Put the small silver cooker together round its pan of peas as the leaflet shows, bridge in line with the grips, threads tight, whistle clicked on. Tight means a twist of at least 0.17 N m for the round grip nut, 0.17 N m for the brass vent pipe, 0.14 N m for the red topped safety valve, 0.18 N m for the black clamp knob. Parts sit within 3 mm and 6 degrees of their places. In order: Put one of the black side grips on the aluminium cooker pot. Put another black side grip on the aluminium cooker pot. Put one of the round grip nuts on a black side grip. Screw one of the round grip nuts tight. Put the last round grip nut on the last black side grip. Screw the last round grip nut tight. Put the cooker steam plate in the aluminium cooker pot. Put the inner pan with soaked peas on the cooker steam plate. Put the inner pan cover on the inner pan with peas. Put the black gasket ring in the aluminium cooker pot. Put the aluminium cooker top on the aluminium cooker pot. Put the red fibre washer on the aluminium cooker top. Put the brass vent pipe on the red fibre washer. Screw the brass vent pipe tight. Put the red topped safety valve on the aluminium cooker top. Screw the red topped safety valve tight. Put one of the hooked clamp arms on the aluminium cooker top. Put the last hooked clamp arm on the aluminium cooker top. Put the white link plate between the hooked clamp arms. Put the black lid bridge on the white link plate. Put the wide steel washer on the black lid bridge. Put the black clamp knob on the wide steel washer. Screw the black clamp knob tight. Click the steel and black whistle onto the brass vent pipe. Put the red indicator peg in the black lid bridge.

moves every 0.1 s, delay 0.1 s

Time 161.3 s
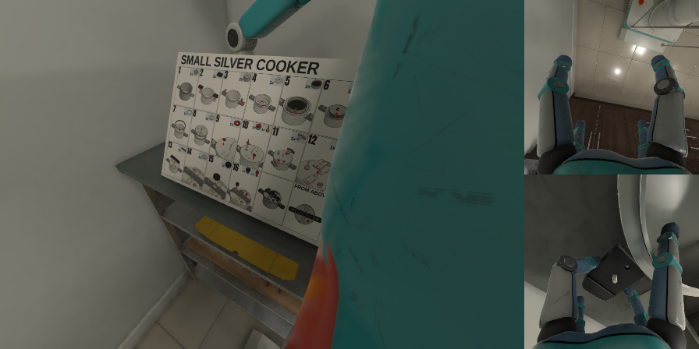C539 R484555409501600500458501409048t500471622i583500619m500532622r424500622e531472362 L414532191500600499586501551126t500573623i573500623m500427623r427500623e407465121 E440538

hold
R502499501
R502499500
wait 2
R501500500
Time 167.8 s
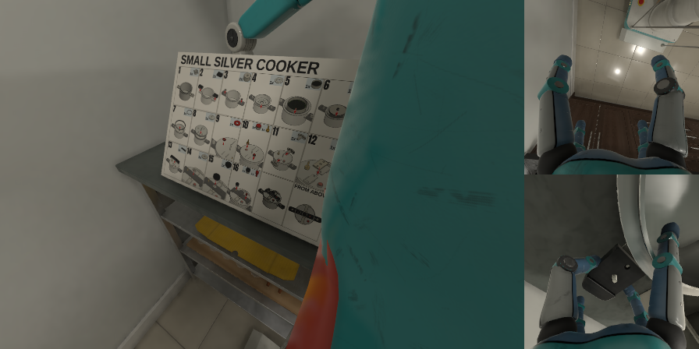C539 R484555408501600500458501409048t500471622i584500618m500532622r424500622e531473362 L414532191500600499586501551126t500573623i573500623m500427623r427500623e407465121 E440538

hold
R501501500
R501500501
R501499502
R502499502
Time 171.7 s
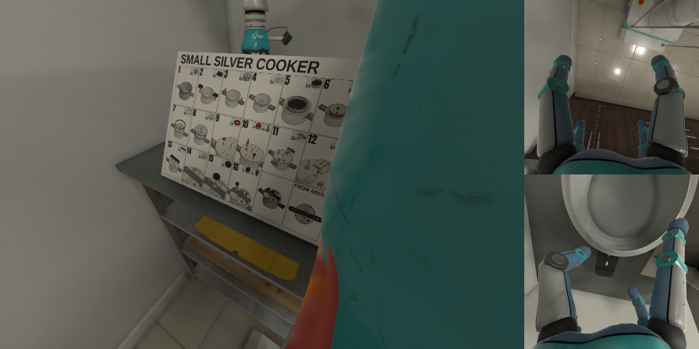C539 R494528403501600500415501448078t500454623i589500614m500545623r404500609e549455361 L414532191500600499586501551126t500573623i573500623m500427623r427500623e407465121 E440538

R513497492500517500500
R512497492500518500500
R511498492499518500500
R511498492499518500500
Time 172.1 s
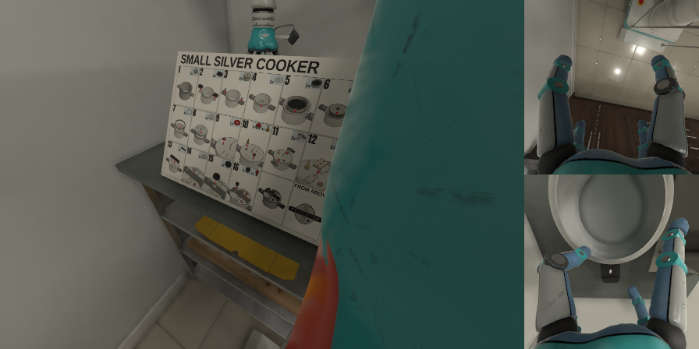C539 R499528400501600500404501472078t500454623i589500614m500545623r404500609e556453359 L414532191500600499586501551126t500573623i573500623m500427623r427500623e407465121 E440538

R511497492500518500500
R511497492500517500500
R511496493500517500500
R511497493500518500500
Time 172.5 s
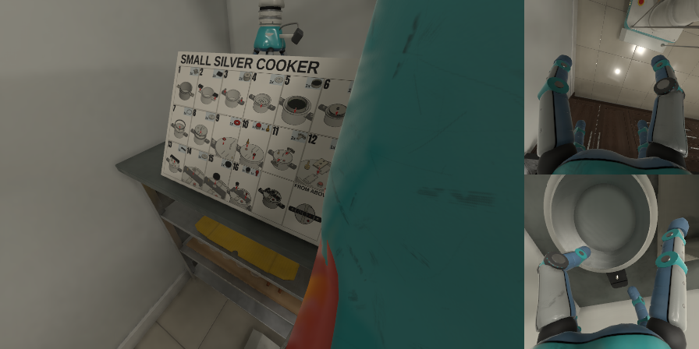C539 R504527396501600499400501499078t500454623i589500614m500545623r404500609e561452358 L414532191500600499586501551126t500573623i573500623m500427623r427500623e407465121 E440538

R512497492500518500500
R512497492500517500500
R509497493500514500500
R507497495499510500500
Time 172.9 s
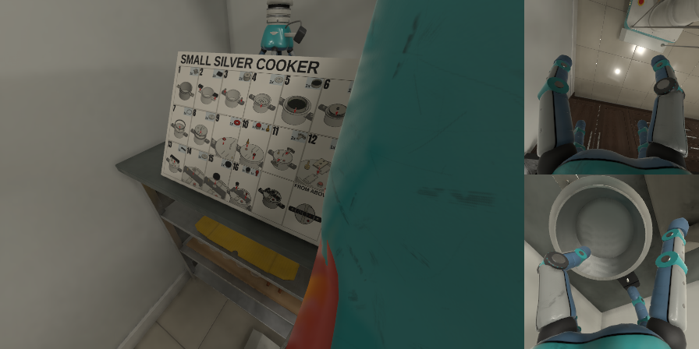C539 R509527393500600500403501525078t500454623i589500614m500545623r404500609e566450356 L414532191500600499586501551126t500573623i573500623m500427623r427500623e407465121 E440538

R504498498499505500500
hold
R500498500
hold
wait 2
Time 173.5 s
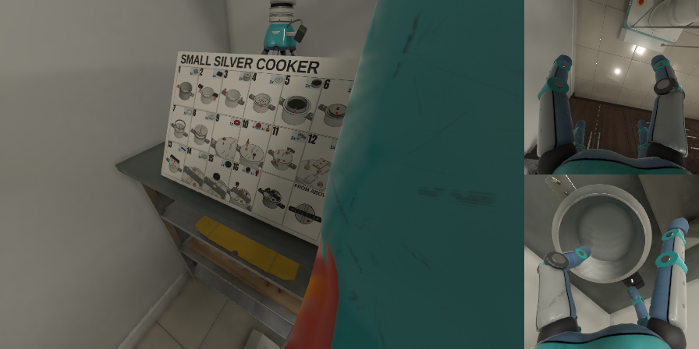C539 R510526393500600499405501531078t500454623i589500614m500545623r404500609e568450355 L414532191500600499586501551126t500573623i573500623m500427623r427500623e407465121 E440538

B498500500
B493500500
B486500500
B478500501
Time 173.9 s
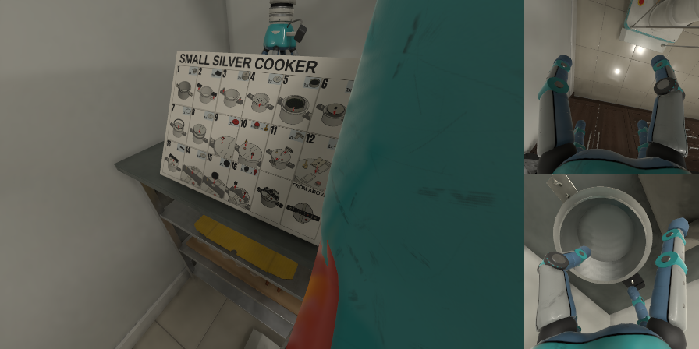C538 R511525392501600499405501531078t500454623i589500614m500545623r404500609e568449354 L415530191500600499586501551126t500573623i573500623m500427623r427500623e407464120 E440538

B471500501
B464500502
B457500502
B450500503
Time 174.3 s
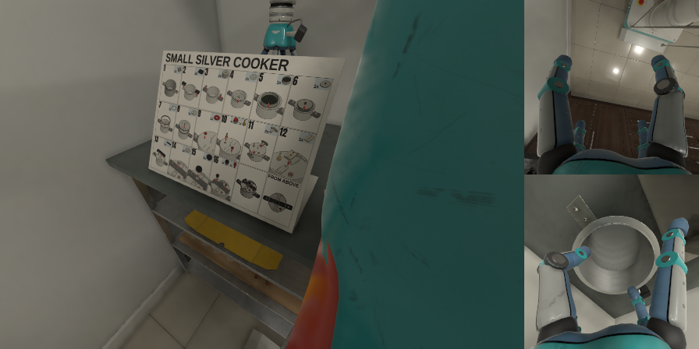C538 R510523389501600499405501531078t500454623i589500614m500545623r404500609e567447353 L416528187500600499586501551126t500573623i573500623m500427623r427500623e407462117 E440538

B445500503
B440500503
B436500503
B433500503
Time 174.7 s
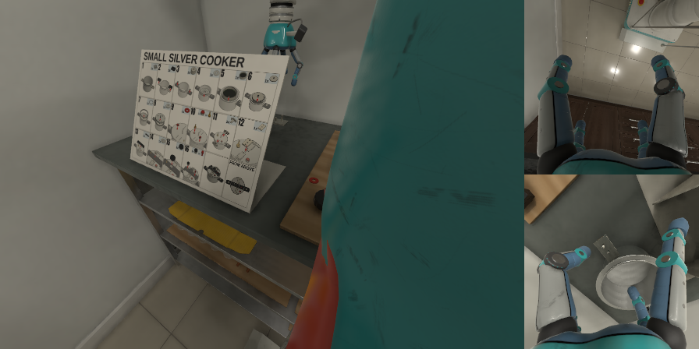C538 R514526389501600499405501532078t500454623i589500614m500545623r404500609e569449352 L416531188500600499587501550126t500573623i573500623m500427623r427500623e405464119 E440538

B430500503
B429500503
B429500503
B428500503
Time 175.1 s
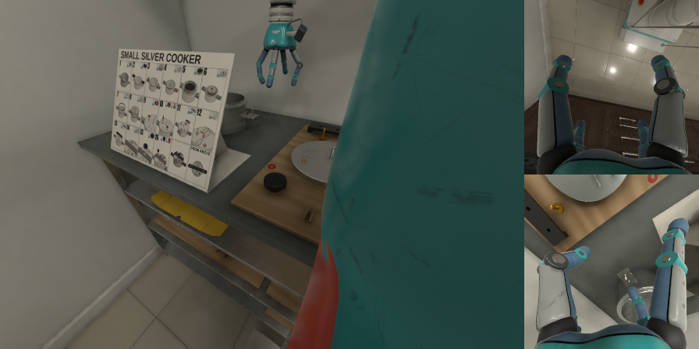C539 R517526390500600499405501532078t500454623i589500614m500545623r404500609e572450354 L420531189499600499586501550126t500573623i573500623m500427623r427500623e409465121 E440538

B430500503
B432500503
B434500504
B438500504
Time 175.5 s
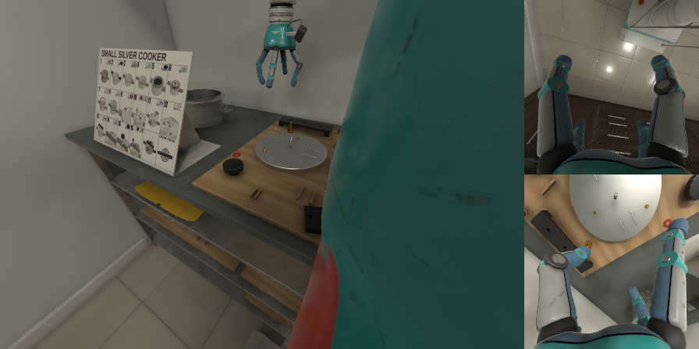C539 R514524391500600499405501532078t500454623i589500614m500545623r404500609e569447354 L416529190499600499587501550126t500573623i573500623m500427623r427500623e405462121 E440538

B443500504
B448500504
B454500503
B461500503
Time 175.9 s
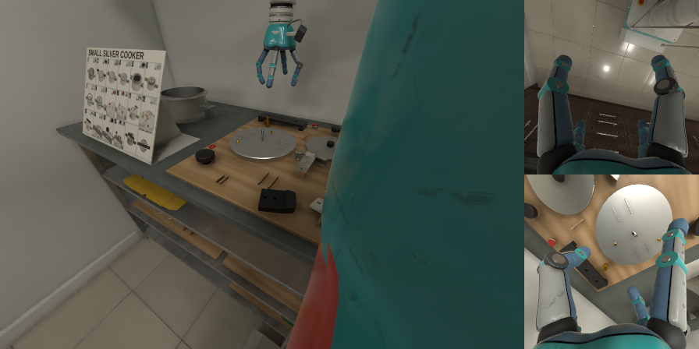C539 R513527391500600499405501532078t500454623i589500614m500545623r404500609e569450355 L416532191499600499587501550126t500573623i573500623m500427623r427500623e405465122 E440538

B467500503
B474499503
B483499503
B491500501
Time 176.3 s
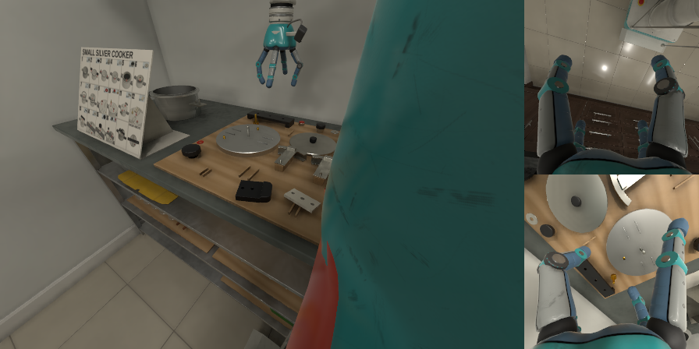C537 R512523391500600499405501531078t500454623i589500614m500545623r404500609e569447354 L417528189499600499586501551126t500573623i573500623m500427623r427500623e408462119 E440538

hold
hold
hold
hold
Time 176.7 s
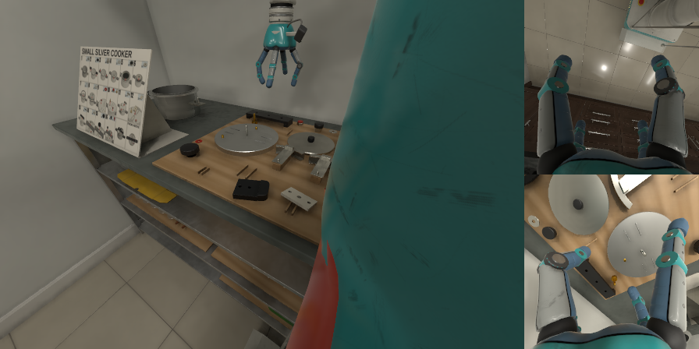C538 R516528391500600499405501532078t500454623i589500614m500545623r404500609e574451352 L419533190500600499587501550126t500573623i573500623m500427623r427500623e411466119 E440538

hold
hold
hold
R500500493500504500500
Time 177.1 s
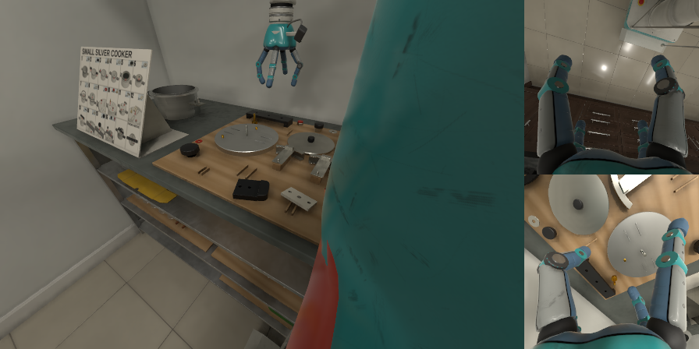C538 R516528391500600499405501532078t500454623i589500614m500545623r404500609e574451352 L419533190500600499587501550126t500573623i573500623m500427623r427500623e411466120 E440538

R499501484500508500500
R497501475500513500500
R495501469500517500500
R494502466500518500500
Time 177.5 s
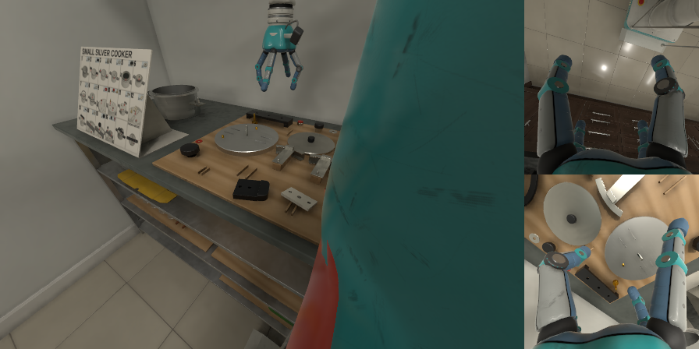C538 R515529381500600499413501549078t500454623i589500614m500545623r404500609e577451351 L419533190500600499587501550126t500573623i573500623m500427623r427500623e411466119 E440538

R494503467500518500500
R495502467500519500500
R495501467500519500500
R494502468500518500500
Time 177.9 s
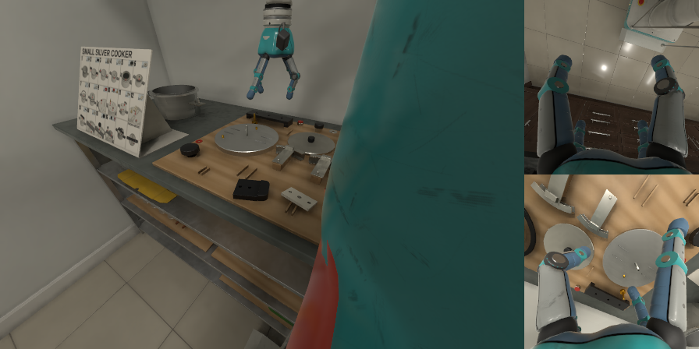C538 R513530368500600499427501569078t500454623i589500614m500545623r404500609e578450350 L419533190500600499587501550126t500573623i573500623m500427623r427500623e411466119 E440538

R493504468500518500500
R493506468499519500500
R493508468499519500500
R493511468500519500500
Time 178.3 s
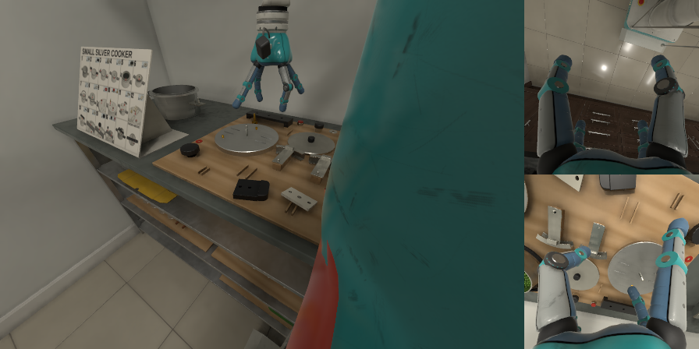C538 R509533355500600499449501586078t500454623i589500614m500545623r404500609e577451351 L419533190500600499587501550126t500573623i573500623m500427623r427500623e411466120 E440538

R493514468500518500500
R492517468500518500500
R491519469500519501500e477507509
R491520471500519501500
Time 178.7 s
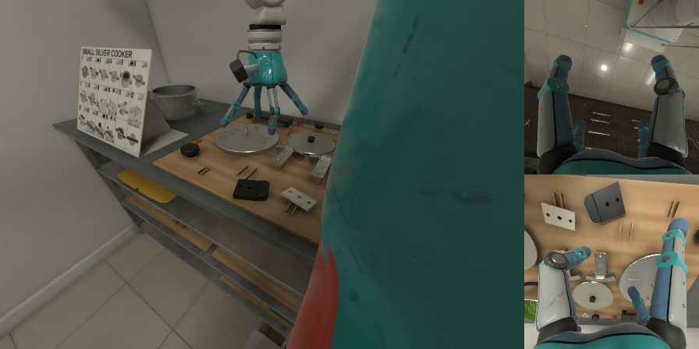C538 R506541341500600499474501597078t500454623i589500614m500545623r404500609e570454354 L419533190500600499587501550126t500573623i573500623m500427623r427500623e411466120 E440538

R490521472500519500500
R490523472500519500500
R490521473500518500500
R492517478500515500500
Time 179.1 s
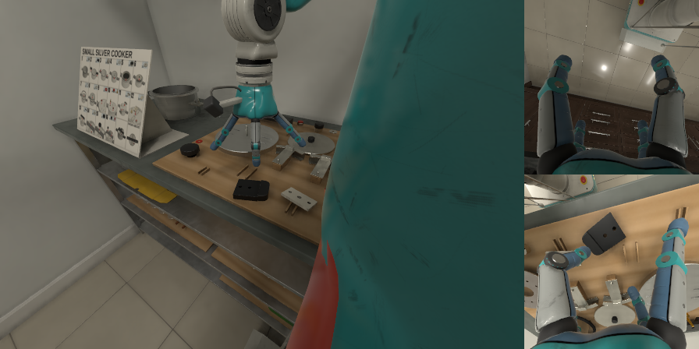C538 R502551328500600500502500600078t500454623i589500614m500545623r404500609e557459358 L419533190500600499587501550126t500573623i573500623m500427623r427500623e411466119 E440538

R495512484500511501500
R498506491
hold
R500498500
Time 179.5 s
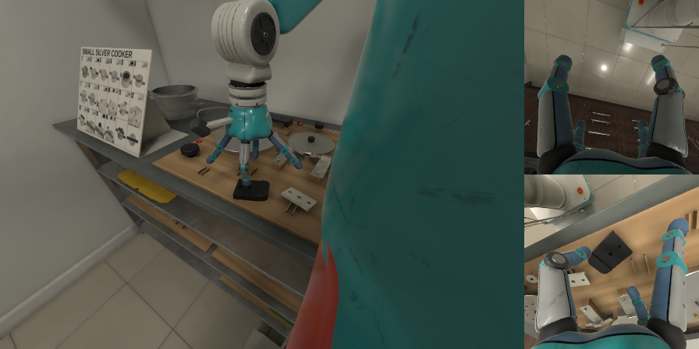C538 R499556323499600500515500599078t500454623i589500614m500545623r404500609e549466360 L419533190500600499587501550126t500573623i573500623m500427623r427500623e411466119 E440538

hold
Ri505500496r498500497
hold
Ri505500496
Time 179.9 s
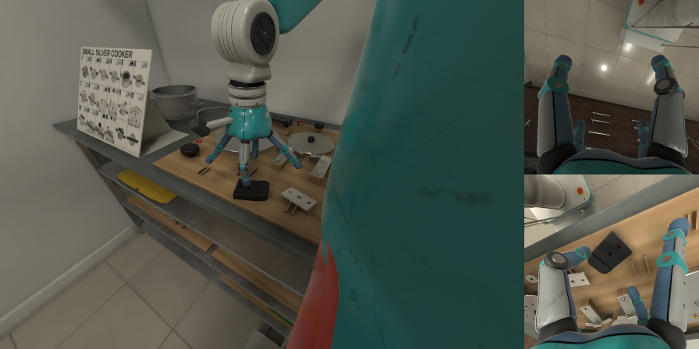C538 R499556323499600500515501599078t500454623i591500613m500545623r404500608e549466360 L419533190500600499587501550126t500573623i573500623m500427623r427500623e411466119 E440538

Ri505500496
Ri505500496
Ri504500496
Ri504500496
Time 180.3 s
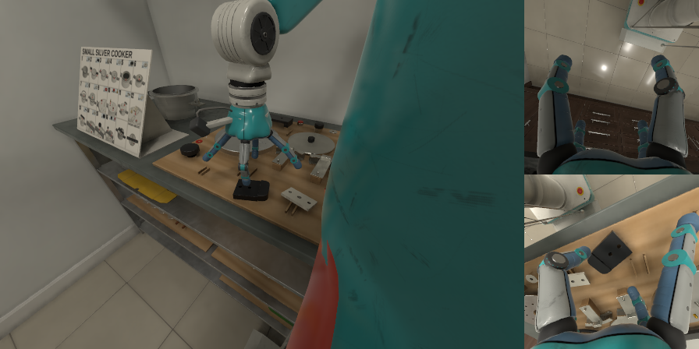C538 R499556323499600500515500599078t500454623i596500609m500545623r405500609e549465360 L419533190500600499587501550126t500573623i573500623m500427623r427500623e411466119 E440538

Ri502500498
hold
hold
R501502499
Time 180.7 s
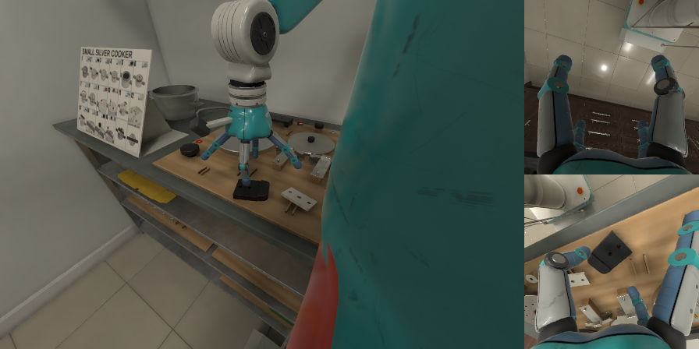C538 R499556323499600500515500599078t500454623i598500606m500545623r405500609e549465360 L419533190500600499587501550126t500573623i573500623m500427623r427500623e411466119 E440538

R501505497500501500500
R501508496
R500510495
R500512494
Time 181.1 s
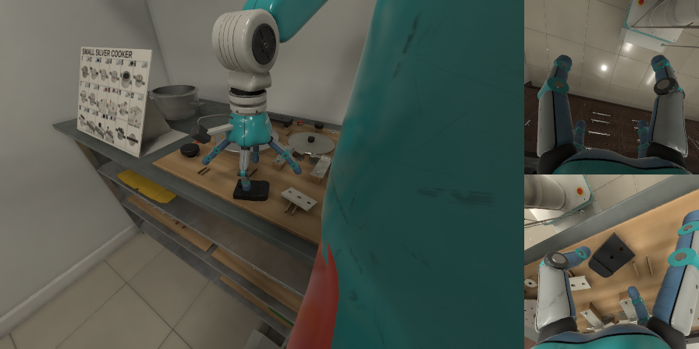C538 R499559322499600500516500599078t500454623i598500606m500545623r405500609e548467360 L419533190500600499587501550126t500573623i573500623m500427623r427500623e411466119 E440538

R500512495499501500500e490508500
R500513496
R499513498500500500500
R500511499
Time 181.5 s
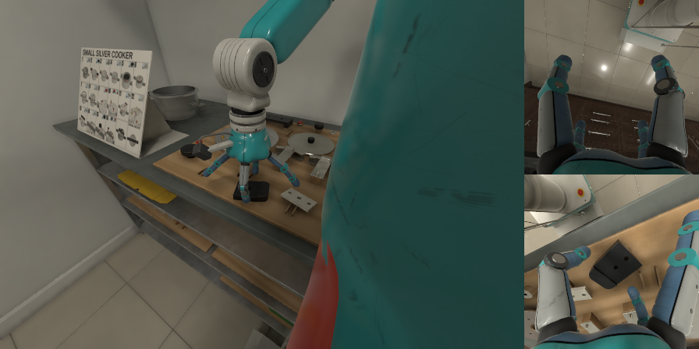C538 R497565323499600499516501599078t500454623i598500606m500545623r405500609e542471363 L418533193500600499586501550126t500573623i573500623m500427623r427500623e410466122 E440538

R500507500
hold
hold
hold
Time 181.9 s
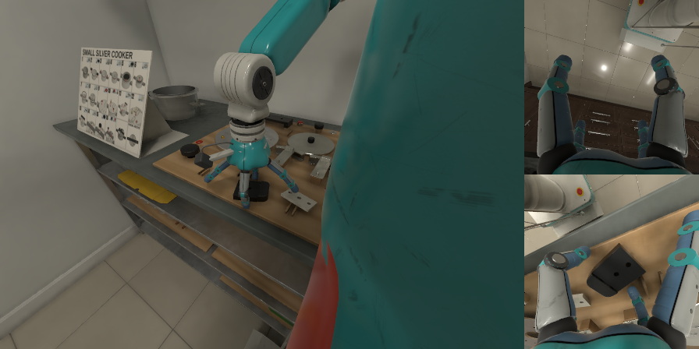C538 R499569320499600499516501599078t500454623i598500606m500545623r405500609e543475360 L419534190500600499587501550126t500573623i573500623m500427623r427500623e411467120 E440538

R501499501
R500501503
R500503503
R500503501
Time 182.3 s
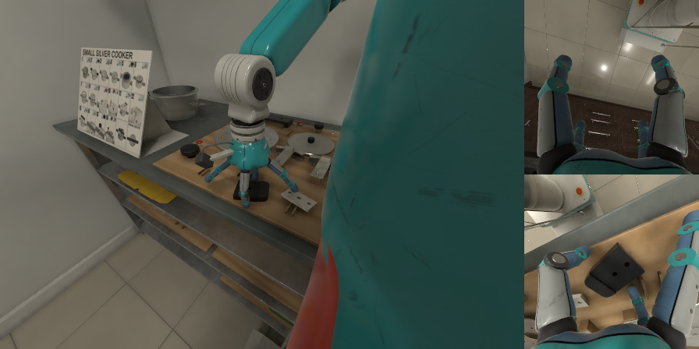C538 R497569324499600499516501599078t500454623i598500606m500545623r405500609e541474363 L418533193500600499586501550126t500573623i573500623m500427623r427500623e410466122 E440538

R500502499
R500501499
R501500499
R501499499m500500501
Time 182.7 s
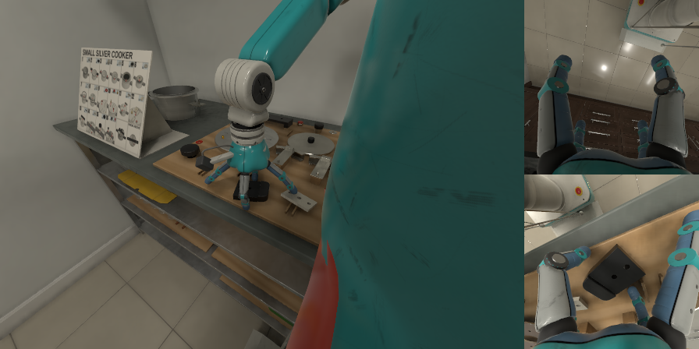C538 R497570324499600499516501599078t500454623i598500606m500545622r405500609e541475363 L418533193500600499586501550126t500573623i573500623m500427623r427500623e410466122 E440538

hold
hold
hold
hold
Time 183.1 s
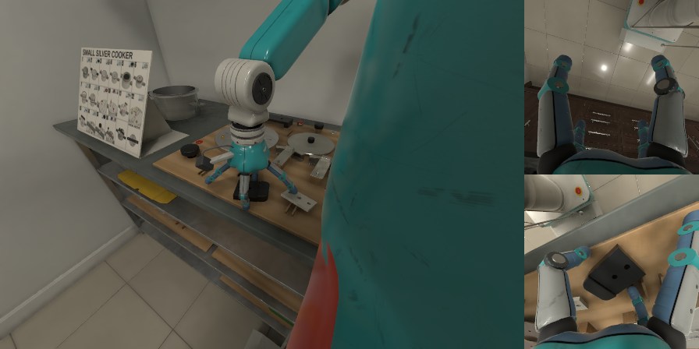C538 R497570323499600499516501599078t500454623i598500606m500546623r405500609e541475363 L418533193500600499586501550126t500573623i573500623m500427623r427500623e410466122 E440538

hold
R501498499
hold
R501497500
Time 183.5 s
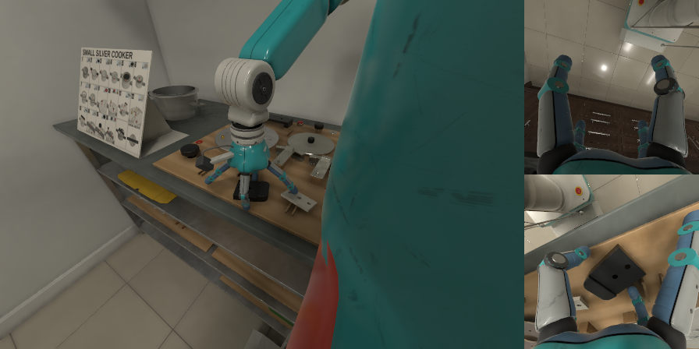C538 R497570323499600499516501599078t500454623i598500606m500546623r405500609e541475363 L418533193500600499586501550126t500573623i573500623m500427623r427500623e410466122 E440538

hold
hold
hold
Rt500516500m500489500
